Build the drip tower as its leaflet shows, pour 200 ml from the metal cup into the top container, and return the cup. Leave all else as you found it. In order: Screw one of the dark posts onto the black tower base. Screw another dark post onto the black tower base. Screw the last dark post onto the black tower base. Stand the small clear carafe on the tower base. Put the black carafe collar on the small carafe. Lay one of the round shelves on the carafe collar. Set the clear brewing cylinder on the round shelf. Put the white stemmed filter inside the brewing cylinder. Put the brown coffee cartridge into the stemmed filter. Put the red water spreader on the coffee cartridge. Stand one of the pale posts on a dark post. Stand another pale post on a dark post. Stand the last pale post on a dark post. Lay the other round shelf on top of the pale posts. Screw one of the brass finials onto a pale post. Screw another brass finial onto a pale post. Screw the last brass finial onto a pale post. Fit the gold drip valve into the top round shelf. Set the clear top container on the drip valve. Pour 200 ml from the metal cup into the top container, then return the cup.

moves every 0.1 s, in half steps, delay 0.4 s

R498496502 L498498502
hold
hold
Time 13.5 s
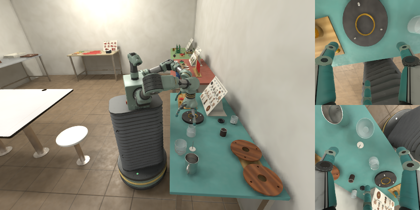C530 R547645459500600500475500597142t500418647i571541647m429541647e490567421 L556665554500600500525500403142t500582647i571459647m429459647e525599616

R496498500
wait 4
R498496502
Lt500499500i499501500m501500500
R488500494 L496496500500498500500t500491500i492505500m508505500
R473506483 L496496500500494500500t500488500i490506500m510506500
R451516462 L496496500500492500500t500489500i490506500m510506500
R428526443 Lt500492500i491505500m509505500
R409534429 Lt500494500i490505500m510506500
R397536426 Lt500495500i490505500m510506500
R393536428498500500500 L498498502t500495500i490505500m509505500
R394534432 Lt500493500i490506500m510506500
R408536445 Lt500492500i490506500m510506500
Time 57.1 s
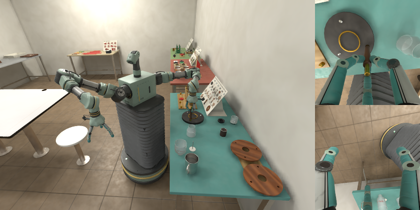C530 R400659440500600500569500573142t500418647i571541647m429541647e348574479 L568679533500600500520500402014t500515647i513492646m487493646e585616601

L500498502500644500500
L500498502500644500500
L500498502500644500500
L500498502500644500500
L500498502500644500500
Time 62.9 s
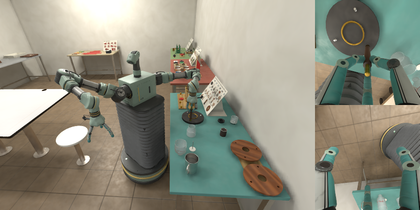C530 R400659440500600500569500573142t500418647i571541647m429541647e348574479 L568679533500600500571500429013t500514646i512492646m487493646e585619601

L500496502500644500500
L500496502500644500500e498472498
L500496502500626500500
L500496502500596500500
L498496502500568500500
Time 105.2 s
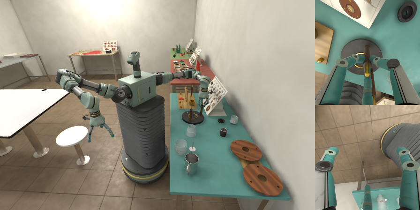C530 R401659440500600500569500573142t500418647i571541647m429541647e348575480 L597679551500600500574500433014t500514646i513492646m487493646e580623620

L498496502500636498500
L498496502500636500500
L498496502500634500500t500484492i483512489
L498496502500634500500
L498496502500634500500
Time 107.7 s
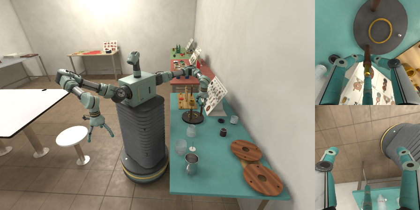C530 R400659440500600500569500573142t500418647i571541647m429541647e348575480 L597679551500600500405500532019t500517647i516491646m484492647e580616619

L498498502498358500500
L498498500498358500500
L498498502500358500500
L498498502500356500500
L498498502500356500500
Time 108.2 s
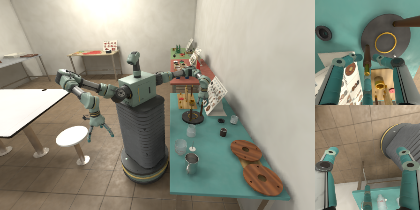C530 R400659440500600500569500573142t500418647i571541647m429541647e348575480 L597679551500600500411500454029t500523647i520489646m480489647e580618619

L498498500500356500500
L500498500500358500500
L500498500500358500500e502510496
L500498502500358500500
L498498502500358500500
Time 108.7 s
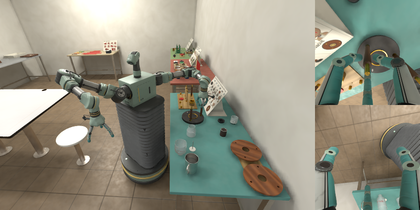C530 R400659440500600500569500573142t500418647i571541647m429541647e348575480 L597679551500600500494500400029t500523647i520489646m480489647e580621620

L498498502500358500500
L498498502500358500500
L498498500500358500500
L498498500500356500500
L498498500500356500500
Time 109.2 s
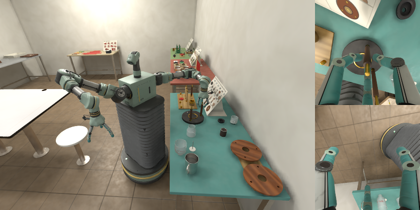C530 R400659440500600500569500573142t500418647i571541647m429541647e348575479 L597679551500600500582500443029t500523647i520489646m480489647e580623620

L498496502500356500500
L500496502500358500500e500510500
L498498502500358500500
L500498500500358500500
L498498500500358500500
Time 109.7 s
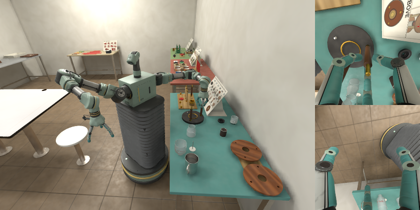C530 R400659440500600500569500573142t500418647i571541647m429541647e348575479 L597679551500600500595500532029t500523647i520489646m480489647e580627619

L498498502500364500500t500495500i497502500m504502500
L500498502500402500500t500494500i496502500
L500498502500446500500i496502500m505502500
Lt500494500i496502500m505503500
Lt500495500i496502500m505503500
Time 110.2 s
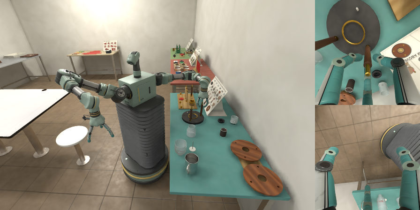C530 R400659440500600500569500573142t500418647i571541647m429541647e348575480 L597679551500600500511500599029t500523647i520489646m480489647e580630619

Lt500499500i496502500m502502500
Li498501500m500500499
Lt500489495i489506494m513508493
Lt500480490i479512486m523513485
L498498502500524500500t500480490i479512486m523514485
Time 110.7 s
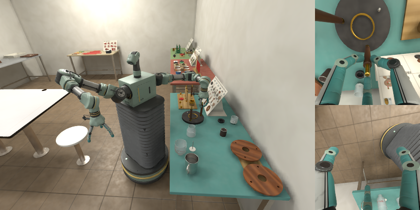C530 R400659440500600500569500573142t500418647i571541647m429541647e348575480 L597679551500600500468500595017t500516648i515491647m485491648e580631619

L498496502500564498500
L498496500500604498500
L498496500500626500500
L498496500500634500500
L498496500500634500500t500480488i478514484m525515483
L498496500500634500500t500478487i475515482m527516480
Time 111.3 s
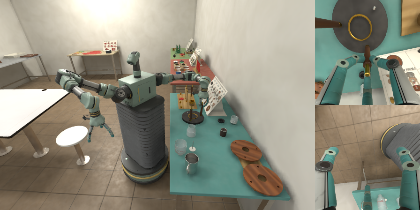C530 R401659440500600500569500573142t500418647i571541647m429541647e348575480 L597679551500600500480500598014t500514647i513492646m487492647e580631619

L498496500500634500500t500476485i473517479m530517477
L498496500500636500500
L498496500500636500500
L498496500500636500500i473516479m529518478
L496496502500634500500
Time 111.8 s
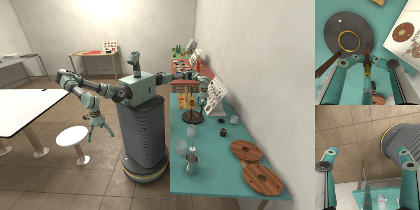C530 R401659440500600500569500573142t500418647i571541647m429541647e348575480 L597679551500600500573500568013t500514647i513492646m487492646e580628619

L496496502500634500500
L496496502500634500500
L498496502500636500500
L498496502500636500500
L498496502500636500500e500482498
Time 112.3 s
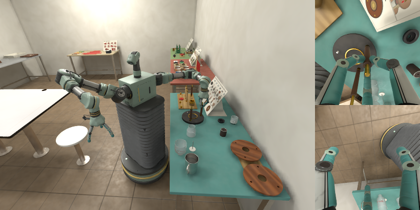C530 R401659440500600500569500573142t500418647i571541647m429541647e348575480 L597679551500600500597500477013t500514646i513493646m487492646e580625619

L496496502500634500500
L498496502500634500500
L498496502500634498500
L498496502500620498500
L498496502500592498500
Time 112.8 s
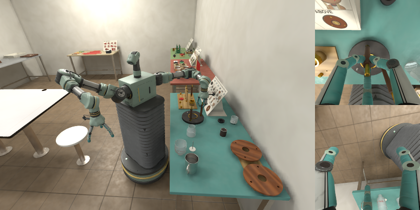C530 R400659440500600500569500573142t500418647i571541647m429541647e348575480 L597679551500600500535500406013t500514646i513493646m487492646e580622620

L498496502500566500500
L498496502500550500500t500478487i475515482m526516481
L498496502500546500500t500481490i479513486m523514485
L498496502500544500500t500479488i476514483m525516482
L498496502500544500500t500480489i478513484m524515483
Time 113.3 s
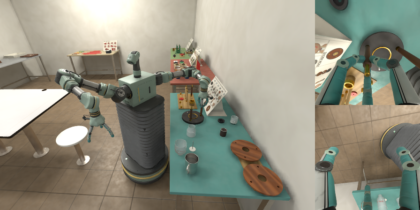C530 R400659440500600500569500573142t500418647i571541647m429541647e348574479 L597679551500600500454500411013t500514646i513493646m487492646e580619620

L498496502500544500500t500482491i480512487m521513486
L498496502500544500500t500480488i477513484m524515483
L498496502500544500500t500481490i479513486m523514485
L498496502500544500500
L498496502500544500500t500479488i476514483m525516482
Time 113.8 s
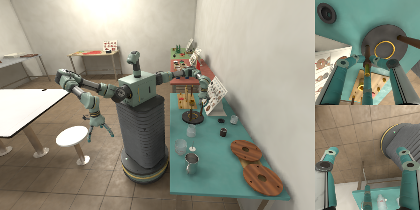C530 R400659440500600500569500573142t500418647i571541647m429541647e348574479 L597679551500600500429500429013t500514647i513492646m487492646e580619620

L498496502500544500500t500477486i474516480m528517479
L498496502500544500500t500476485i473517479m529517478
L498496502500546498500m530517477
L498496502500546498500
L498496504500540500500
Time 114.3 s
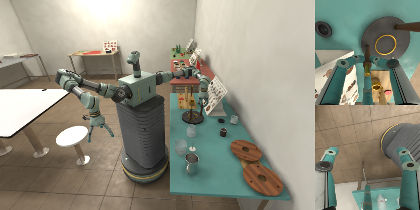C530 R401659440500600500569500573142t500418647i571541647m429541647e348574479 L597679551500600500409500458014t500514647i512492646m486493647e580618620

L500496504500530500500i476520479m531514477
L500496504500522500500
L500496504500516500500i478522479m532513477
L498496504500514500500
L500496502500514500500t499476486i478523480m533512478
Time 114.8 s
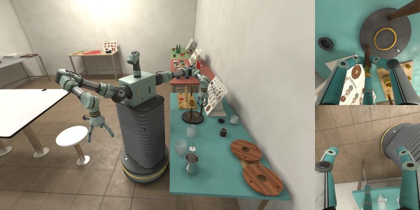C530 R400659440500600500569500573142t500418647i571541647m429541647e348574479 L597679551500600500401500488013t500514646i510489646m485495646e580617620

L500496502500516500500
L500496502500516500500
L498498502500498500500t499476485i479524479m533511477
hold
Lt499476485i479525479m534510477
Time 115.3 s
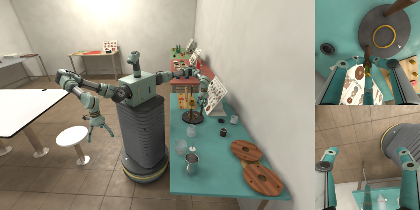C530 R400659440500600500569500573142t500418647i571541647m429541647e348574479 L597679551500600500400500500013t500514646i510490645m485495646e580617619

Lt499476485i479525479
Lt499476485m534510477
Lt499476485i479526479
L498498502500508500500t499476485
L500498502500514500500t499476486m534509478
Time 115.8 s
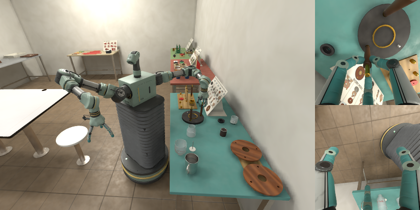C530 R400659440500600500569500573142t500418647i571541647m429541647e348574479 L597679551500600500400500501013t500514646i510490646m486495646e580617619

L498498502500520500500t499476486i480527479m534509477
L498498502500520500500t498476485
L498498502500516500500t498476486
Lt498476486i480528479m535508477
Lt498476485
Lt498476485
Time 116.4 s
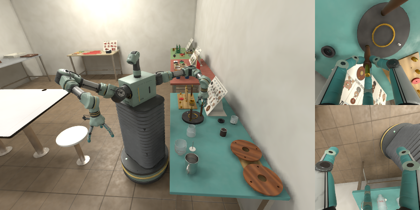C530 R400659440500600500569500573142t500418647i571541647m429541647e348574479 L597679551500600500400500508013t500514646i511490646m486494646e580617619

Lt498476485i481529478m535508477
Lt498476485
Lt499486493i485515489m521506489
Lt500499499i498501499m502501499
Lt500501500i501499500m499500500
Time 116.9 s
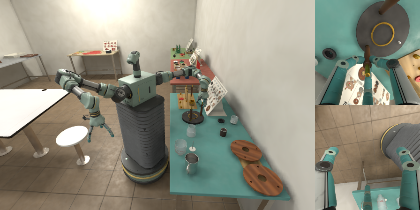C530 R400659440500600500569500573142t500418647i571541647m429541647e348574479 L597679551500600500401499512013t500514646i511490646m486494646e580617619

Lt500503500i502499500m498499500
Lt500503500i503499500m498498500
Lt500507500i506498500m495496500
Lt500507500i509498500m495495500
Li506500500m496496500
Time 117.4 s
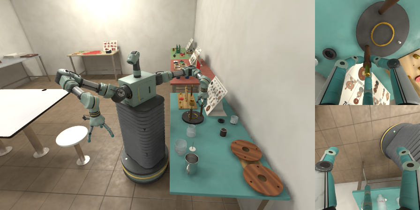C530 R400659440500600500569500573142t500418647i571541647m429541647e348574479 L597679551500600500401500513016t500515647i512489646m484494647e580617619

hold
Lm500499500
hold
hold
L500480502t500502500i501500501m499499500
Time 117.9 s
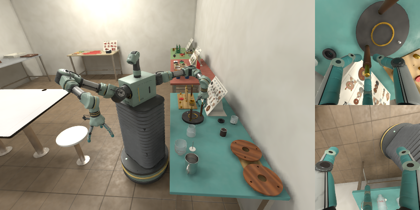C530 R400659440500600500569500573142t500418647i571541647m429541647e348574479 L597680551500600500401499513032t500524647i521488646m479488647e580617619

L500462502
L500444500
L498436500
L498430502500496500500
L498426506500490500500
L503430516500484500500
L505440528500478500500
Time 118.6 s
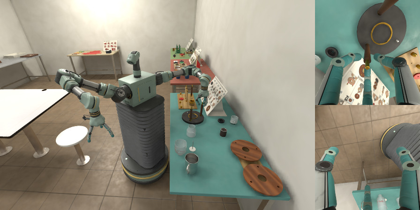C530 R400659440500600500569500573142t500418647i571541647m429541647e348574479 L597675551500600500401500513035t500526647i522488647m478487647e580615619

L512466548500474500500
L516494567500470500500
L521528587500464500500
L524552599500458500500
L524570605500454500500
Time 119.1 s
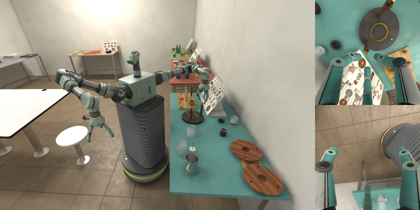C530 R400659440500600500569500573142t500418647i571541647m429541647e348574479 L597660554500600500400500504035t500526647i522488647m478487647e579610620

L520578605500454500500
L518580607500454498500
L512576608500454498500
L504560608500454500500
L496536606500458500500
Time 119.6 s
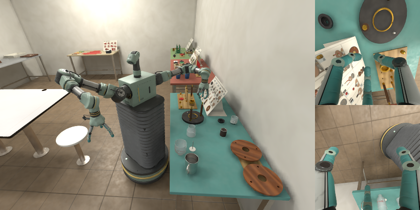C530 R400659440500600500569500573142t500418647i571541647m429541647e348574479 L602668572499600500403499476035t500526647i522488647m478487647e573615634

L486504607500458500500
L478476607500458498500
L470454609500456500500e430526561
L470440613500454500500
L472440617500454500500
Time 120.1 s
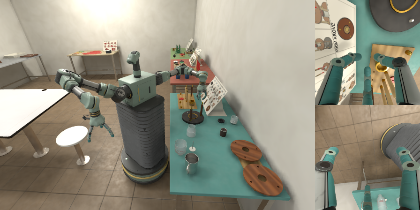C530 R401659440500600500569500573142t500418647i571541647m429541647e348574479 L604682595500600499416499446035t500526647i522488647m478487647e562623649

L478446621502452500500
L484456627502452502500
L489464630502452502500e441482536
L493472632500452502500e441474534
L495476632502452500500
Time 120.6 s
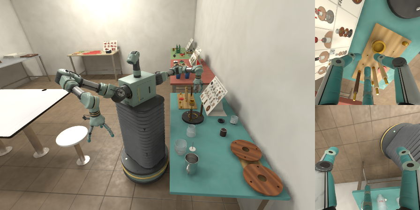C530 R400659440500600500569500573142t500418647i571541647m429541647e348574479 L598672618501600499438499422035t500526647i522488647m478487647e547628662

L497484630502454500500
L498492622502458500500
L499504598502464500500
L500514570502472500500
L499512538
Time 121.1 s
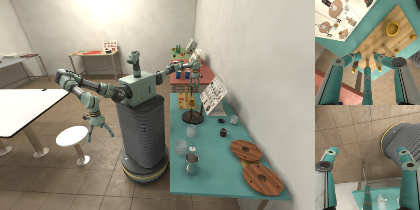C530 R400659440500600500569500573142t500418647i571541647m429541647e348574479 L596666645500600499469499405035t500526647i522488647m478487647e534625670

hold
L498500504500498498500
hold
hold
hold
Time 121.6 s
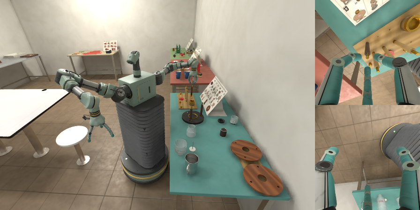C530 R400659440500600500569500573142t500418647i571541647m429541647e348574479 L597668662500600500490500401035t500526647i522488647m478487647e529623672

hold
hold
hold
L498496498
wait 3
L498512500
L498526500e498520500
L498542500e498530500
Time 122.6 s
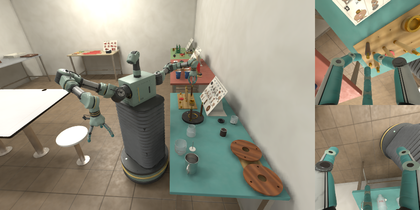C530 R400659440500600500569500573142t500418647i571541647m429541647e348574479 L596668662501600500490500400035t500526647i522488647m478487647e529624672

L498548500e498530500
L498548500e496528500
L498544500e496524500
L498536500e496520500
L498528498e496516500
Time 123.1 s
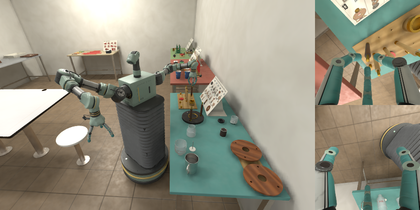C530 R400659440500600500569500573142t500418647i571541647m429541647e348574479 L596672662500600500490500400035t500526647i522488647m478487647e528626672

L498516498e498508500
Le498506500
hold
hold
hold
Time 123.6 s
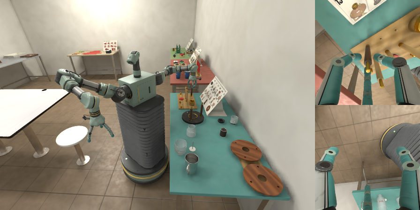C530 R400659440500600500569500573142t500418647i571541647m429541647e348575479 L596681662500600500490500400035t500526647i522488647m478487647e527631672

Lt500496500i495503500m504502500
Lt500488500i490506500m510506500
Lt500494498i492505497m508505497
Lt500498500i497502500m503502500
Lt500498500i497502499m503502499
Lt500488496i486508493m514508494
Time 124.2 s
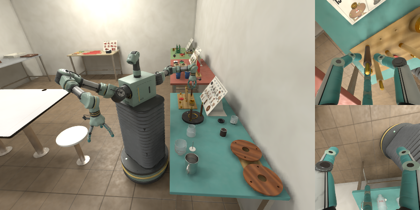C530 R400659440500600500569500573142t500418647i571541647m429541647e348575479 L596682662501600500490500400035t500526647i522488647m478487647e527632672

Lt500479490i475514484m524514485
Lt500476486i471516478m528516479
Lt500478487i474515480m526515480
Lt500480489i475514482m525515482
Li476513483m524514483
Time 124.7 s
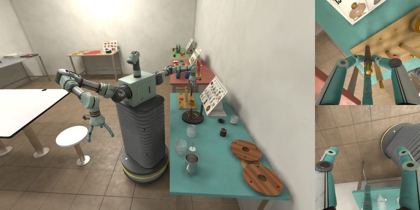C530 R400659440500600500569500573142t500418647i571541647m429541647e348574479 L596682662501600500490500400016t500517646i513493646m486492646e527632672

Lt500481489
Lm523514483
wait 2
L500480500
L500462500
L500442498500494500500
L500432494500486500500
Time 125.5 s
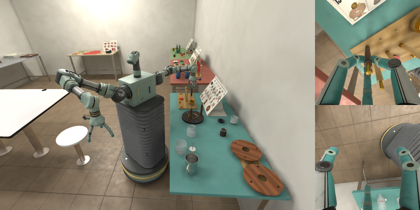C530 R400659440500600500569500573142t500418647i571541647m429541647e348574479 L596682662501600500490500400013t500515646i512493646m487492646e527632672

L503426484500478500500
L509428472500472500500
Re500498500 L516436451500466502500e532460487
L524448433500462502500e541468481
L529462413500458502500e551472474
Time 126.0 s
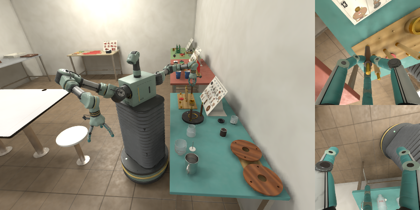C530 R400659440500600500569500573142t500418647i571541647m429541647e348574479 L597673662501600500495500400013t500515646i512493646m487492646e528628672

L530476399500454500500e557486470
L532488393500452500500
L530498391500452500500
L528502389500452500500
L522506389500454500500m523515483
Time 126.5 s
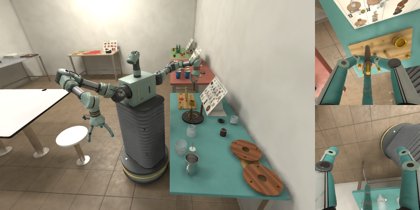C530 R400659440500600500569500573142t500418647i571541647m429541647e348574479 L600662652500600500517500402013t500515646i512493646m487492646e535621669

L518506387500454500500
L514506387500452498500
L508506386498452498500
L500506386498452498500
L490504388498452500500
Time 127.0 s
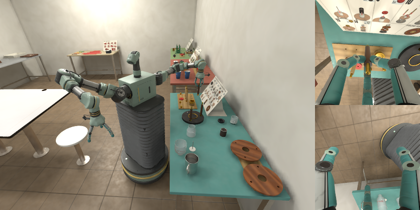C530 R401659440500600500569500573142t500418647i571541647m429541647e348574479 L607662626500600500552500415013t500515646i512493646m487492646e548621661

L480502389500452500500
L466500393500452500500
L452496396500452500500
L439492406498452500500
L425488415498452500500
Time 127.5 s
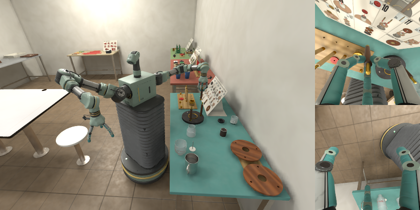C530 R401659440500600500569500573142t500418647i571541647m429541647e348574479 L609664603500600500578500438013t500515646i512493646m487492646e559621652

L413484427498452500500
L406484435500452502500
L400486446500452502500e515492475
L396492452500452502500e515492477
L401502460498454500500
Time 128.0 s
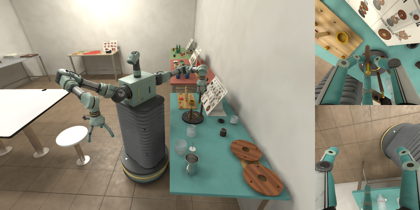C530 R401659440500600500569500573142t500418647i571541647m429541647e348574479 L599664584501600500593499465013t500515646i512493646m487493646e567621644

L407514465498456500500
L423528475498462502500
L439540484500466502500
L462546491500472502500
L478544497500478502500
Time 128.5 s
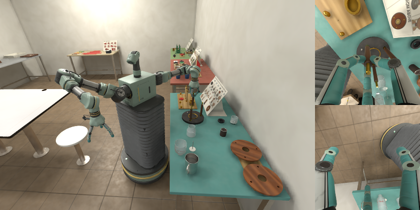C530 R400659440500600500569500573142t500418647i571541647m429541647e348574479 L579662571501600500600499498013t500515646i512493646m487493646e570620639

L492530500498486500500
hold
hold
L498498500
hold
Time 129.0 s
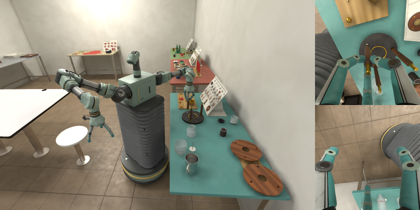C530 R400659440500600500569500573142t500418647i571541647m429541647e348574479 L567670567500600500598500521013t500515646i512493646m487493646e572622636

hold
L498500502
L500504502
L500510502
L500512502
L498512500
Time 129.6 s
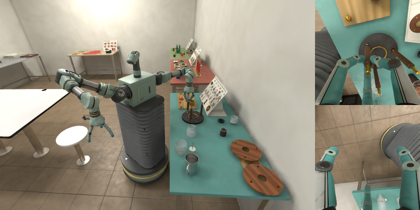C530 R400659440500600500569500573142t500418647i571541647m429541647e348574479 L567672567500600499597500524013t500515646i512493646m487493646e571623637

L498512500
L498512500
L500510502500500500500
L500508502
L500508502m523516482
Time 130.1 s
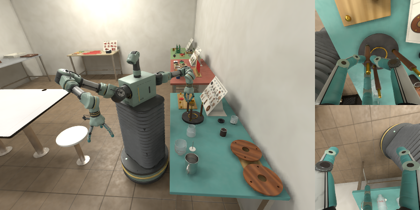C530 R400659440500600500569500573142t500418647i571541647m429541647e348574479 L567674567500600499597500524013t500515646i512493646m487493646e571624637

L498508502
L498506500
L500496502500500500500
Lt500481489i475514482m524517481
hold
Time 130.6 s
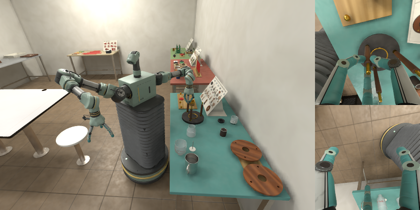C530 R400659440500600500569500573142t500418647i571541647m429541647e348574479 L567677567500600500597500524013t500516646i512493646m487493646e571624637

hold
hold
hold
L502498500500544500500t500481490i476513483m524516482
L502498500500590500500t500483491i478512485m522515484
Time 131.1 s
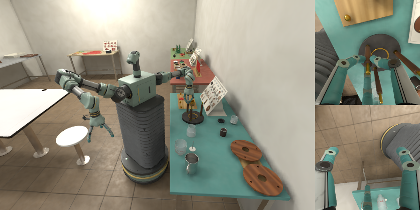C530 R400659440500600500569500573142t500418647i571541647m429541647e348574479 L567677567500600500597500524013t500515645i512493646m487492646e571624637

L502498498500628500500t500484491i479512486m521515485
L500498498500640498500t500484492i480511487m520514486
L500498498500644498500t500485492
L500498498500644500500i481511488m519513487
L500498500500644500500t500485493
L500498500500644500500t500486493
